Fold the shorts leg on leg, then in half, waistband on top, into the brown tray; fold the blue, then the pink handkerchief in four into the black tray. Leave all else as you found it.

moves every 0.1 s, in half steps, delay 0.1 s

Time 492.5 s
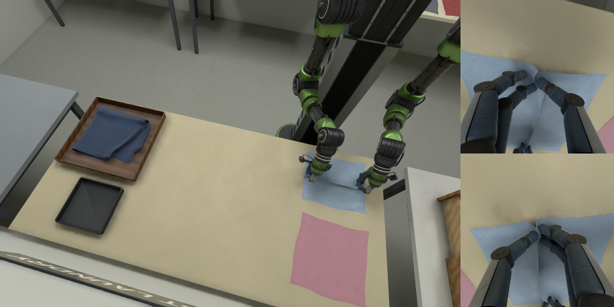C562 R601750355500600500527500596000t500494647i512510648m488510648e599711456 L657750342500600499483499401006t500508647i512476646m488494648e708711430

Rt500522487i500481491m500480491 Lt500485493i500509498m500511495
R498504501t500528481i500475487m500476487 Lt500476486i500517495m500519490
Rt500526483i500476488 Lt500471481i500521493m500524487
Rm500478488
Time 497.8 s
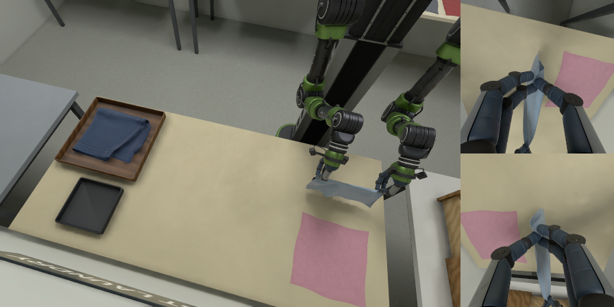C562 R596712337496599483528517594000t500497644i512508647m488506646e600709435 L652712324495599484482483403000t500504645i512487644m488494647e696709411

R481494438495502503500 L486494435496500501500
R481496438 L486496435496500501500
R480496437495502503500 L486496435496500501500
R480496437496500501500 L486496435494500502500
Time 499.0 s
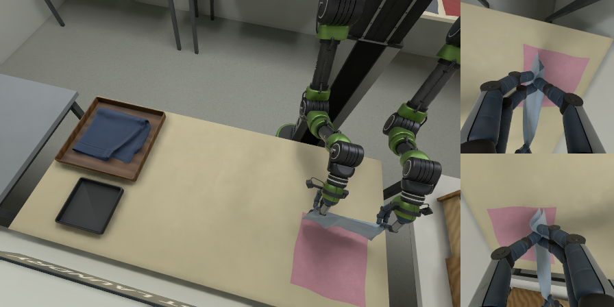C562 R587710305495598479528522593000t500497644i512508647m488506646e598700411 L643711291494597478481478404000t500504645i512487644m488494647e686701390

R477496432 L484496429
R478496433 L484498432497500499500
R478496433497500502500 L485498433
R479496439 L485498438
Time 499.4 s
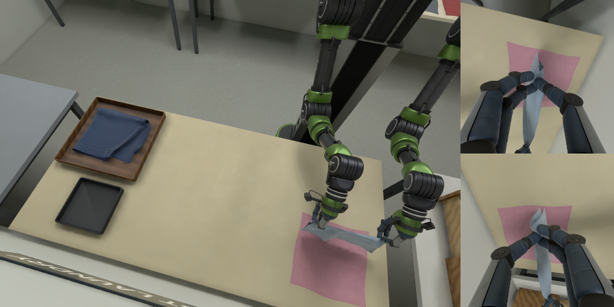C562 R584710294495597478529523593000t500497644i512508647m488506646e596695403 L640711280494597478481477404000t500504645i512487644m488494647e683696381

R481496446 L488496441
R483496452 L490496449
R485496459 L492496459
R488498467 L495498467
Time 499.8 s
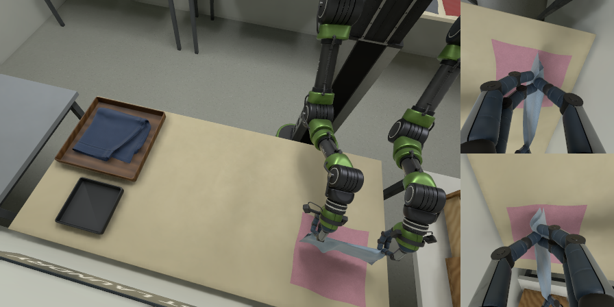C562 R581710284494597477528524593000t500497644i512508647m488506646e595690396 L637711270494597478481477405000t500504645i512487644m488494647e680690374

R490498478 L498498475
R494496487
L502496492
hold
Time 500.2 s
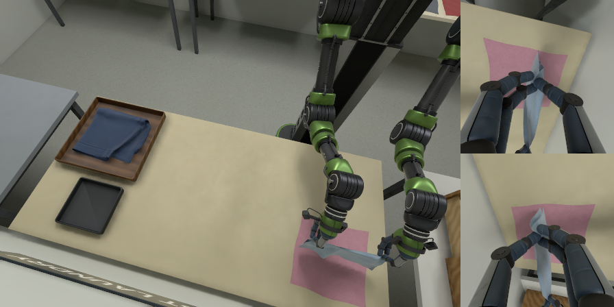C562 R580710280494597477528524593000t500497644i512508647m488506646e595687392 L636711267494597477481477405000t500504645i512487644m488494647e679687371

R497498502
hold
hold
hold
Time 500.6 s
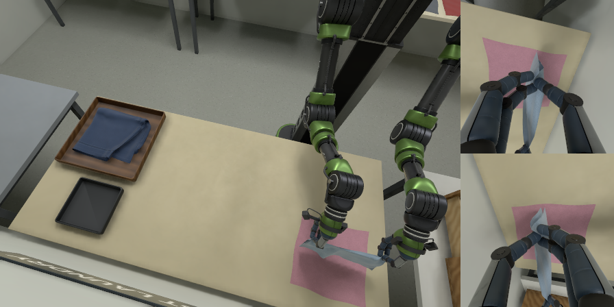C562 R580710280494597476528524593000t500497644i512508647m488506646e595687392 L636711266494597477481476405000t500504645i512487644m488494647e679687370

hold
hold
hold
B500496497
B500484489
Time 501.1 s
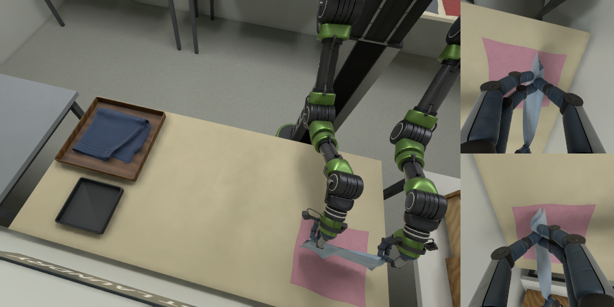C562 R580710280494597476528524593000t500497644i512508647m488506646e594687392 L636711266494597477481476405000t500504645i512487644m488494647e679687370

B499468478
B499456469
L488496508498500497500 B499450464
B499452466
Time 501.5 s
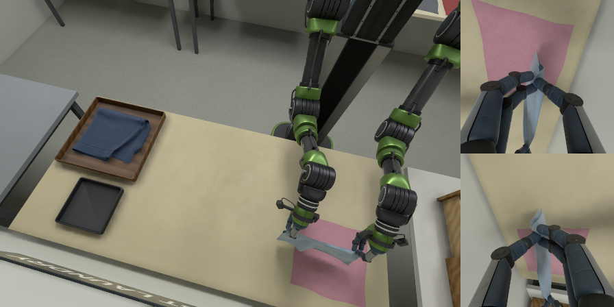C562 R554710290492597477535524591000t500497644i512508647m488506646e579687399 L609711272492597478474476406000t500504645i512487644m488494647e662687373

B499462473
B499478484
L523500495 B500493491
B502500488
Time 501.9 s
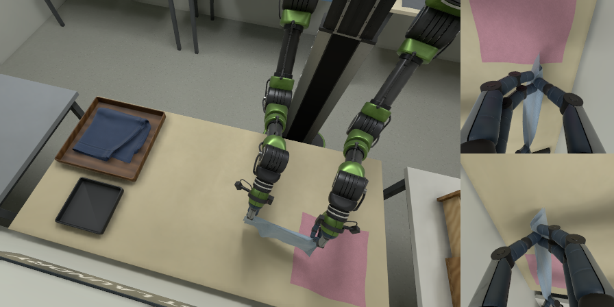C562 R527710303492597477541524588000t500497644i512508647m488506646e559687410 L581711281491597477468476408000t500504645i512487644m488494647e640687378

B504500475
B506498460
L489498505499500498500 B509496447
B510495437
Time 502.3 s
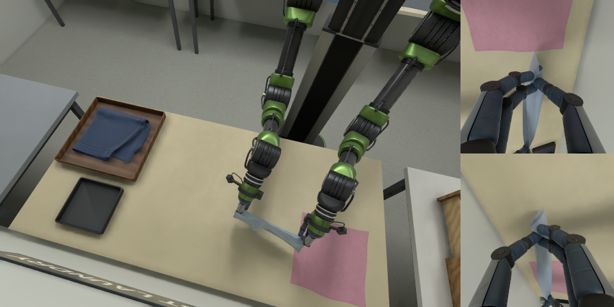C562 R515710309488597479548524584000t500497644i512508647m488506646e554687414 L566711283488597479460476411000t500504645i512487644m488494647e632687376

B511495430
B511495427
B512495426
B511496428
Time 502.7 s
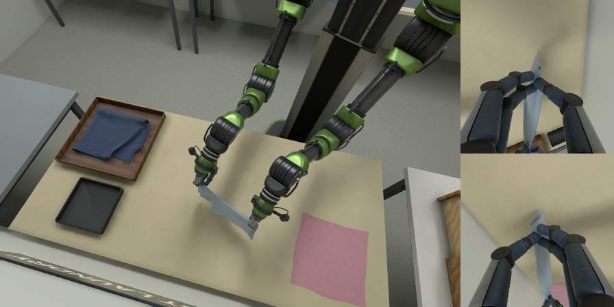C562 R479710334485597481565524572000t500497644i512508647m488506646e541687428 L524711298484597482443476422000t500504645i512487644m488494647e610687375

B510496433
B509496441
B508497452
B506498465
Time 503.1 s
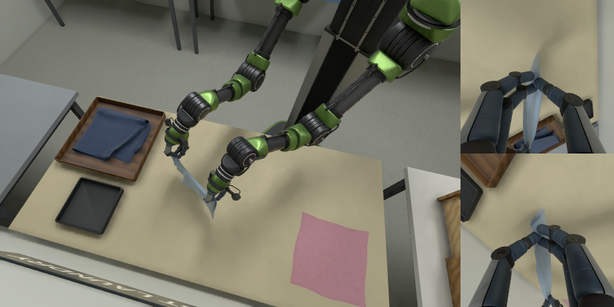C562 R452710363482597484578524558000t500497644i512508647m488506646e531687443 L490711318481597485429476434000t500504645i512487644m488494647e588687377

B503499479
hold
hold
hold
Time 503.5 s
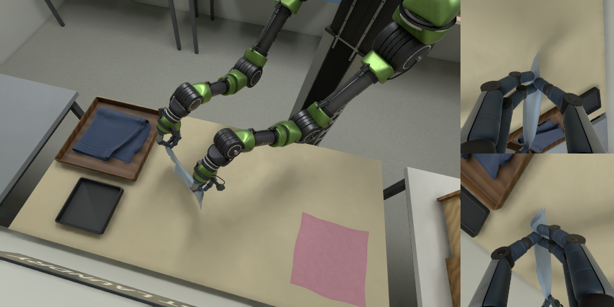C562 R446710371481597485580524554000t500497644i512508647m488506646e528687449 L481711325480597486425476438000t500504645i512487644m488494647e580688379

hold
hold
hold
hold
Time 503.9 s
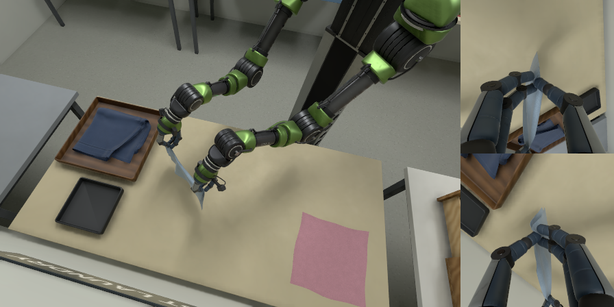C562 R447710371481597485580524554000t500497644i512508647m488506646e528687449 L481711325480597486425476438000t500504645i512487644m488494647e580687379

hold
R503498501 L503498501
hold
hold
hold
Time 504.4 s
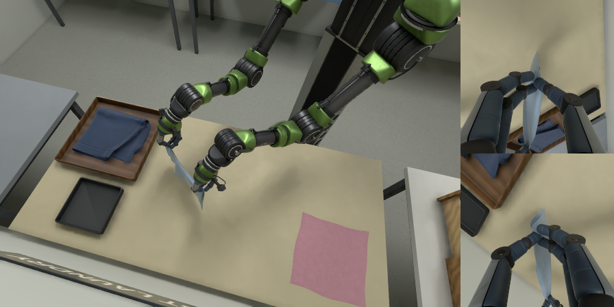C562 R447710371481597485580524554000t500497644i512508647m488506646e528687449 L481711325480597486426476438000t500504645i512487644m488494647e580687379

hold
hold
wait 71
R503504505 L506500501
R504510507498500501500 L507504503498500501500
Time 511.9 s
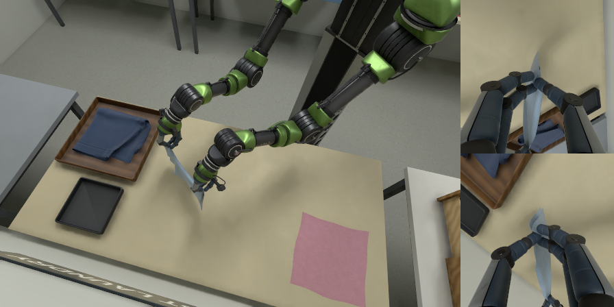C562 R447710371481597485580524554000t500497644i512508647m488506646e528687449 L481711325480597486426476438000t500504645i512487644m488494647e580687379

R507518507 L509512506
R510524508498500504500 L512520507498500504500
R515528512496500505500 L515526509496500505500
R519530514496500505500 L520530513496500505500
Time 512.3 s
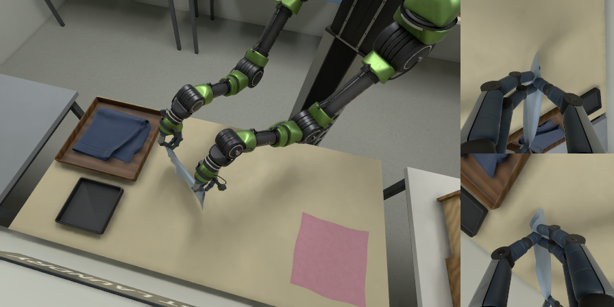C562 R448713371480597485580525554000t500497644i512508647m488506646e530688450 L482713326480597485426475438000t500504645i512487644m488494647e582689380

R524530518494500506500 L525530517494500506500
R528530520496500508500 L528530520496500508500
R531528525494500509500 L531528522494500509500
R534526526494500509500 L533526524494500509500
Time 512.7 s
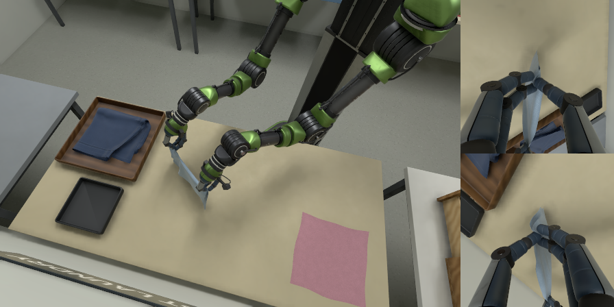C562 R451718374477596482579529554000t500497644i512508647m488506646e534693454 L485718328476596483427471439000t500504645i512487643m488494647e587694383

R535524527494500509500 L536524526494500509500
R535524527494500509500 L536524526494500509500
R535526527492500510500 L536526526492500510500
R534526526492500510500 L535526525492500510500
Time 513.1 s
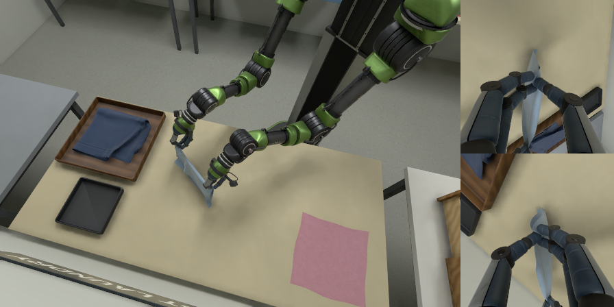C562 R456722378472594479578535553000t500498644i512508647m488506646e541699461 L490722332471594480428465440000t500504645i512487643m488494647e595700388

R534526526492500510500 L535526525492500510500
R534526526492500510500 L534526523492500510500
R534526526492500510500 L533528524492500510500
R533526524492502510500 L533526524492500510500
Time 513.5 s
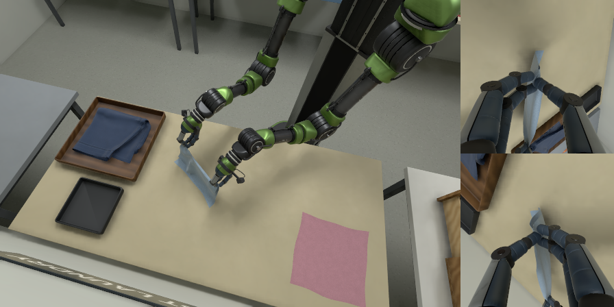C562 R461727381467591475575542551000t500498644i512508647m488506646e548704468 L496727336466591476430459441000t500504645i512487643m488494647e604704392

R531528525493502512500 L534528526492500510500
R531528525493500512500 L534526526492500510500
R534528526493500512500 L534528523492500510500
R534526526492500510500 L534526523491500511500
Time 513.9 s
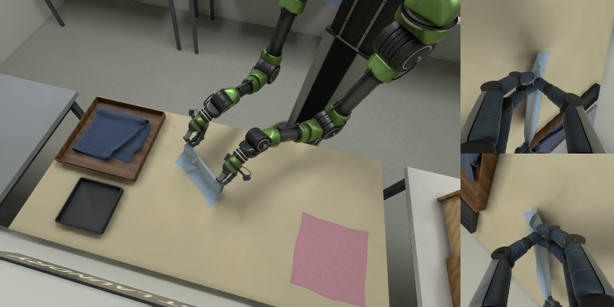C562 R466731385462588471573548549000t500498644i512508647m488506646e555707475 L501731340461588472433452443000t500504645i512487643m488494647e613708397

R534528526492500510500 L534528523492500510500
R531528525492500510500 L533528524492500510500
R531528525492500510500 L533528524492500510500
R531528525492500510500 L533528524492500510500
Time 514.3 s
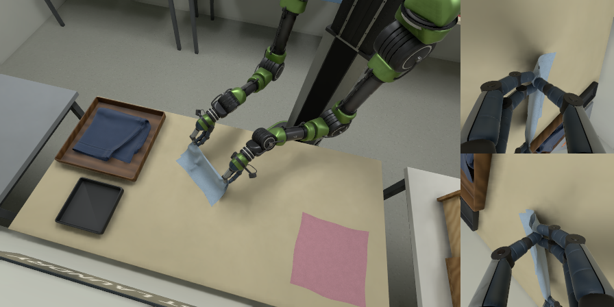C562 R471735389457584467570554547000t500498644i512508647m488506646e561710482 L506736343456584468436446446000t500504645i512487643m488494647e622710401

R534528526492500510500 L535528525492500510500
R534528526492500510500 L535528525492500510500
R533526524493500512500 L534528523492500510500
R530526523492500510500 L531526522492500510500
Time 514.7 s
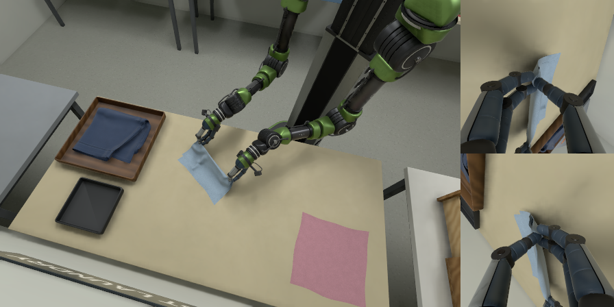C562 R476740393452580464567560544000t500498644i512508647m488506646e567711489 L511740347452580464439440448000t500503645i512487643m488494647e630711404

R527524523494502509500 L528524520494500509500
R523522521494502509500 L525522517494500509500
R518516517 L520516513
R515512512496500505500 L517512511496500505500
